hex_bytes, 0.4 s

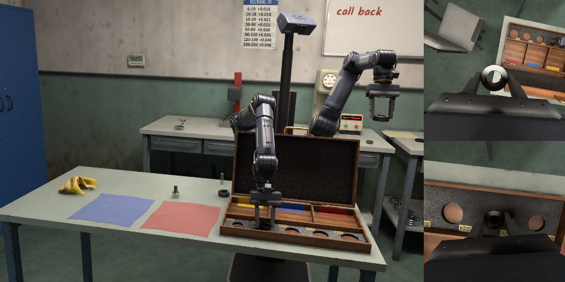R 214 605 1182, 0 97 -26, -100 0 -1, 43. L 669 214 1357, -3 97 -26, -100 0 10, 60. Base. Camera 636, 1 24 97, 100 -3 0

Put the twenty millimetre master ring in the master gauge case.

8038008047F37FB7FD6EF8008008008008008008CB800800800
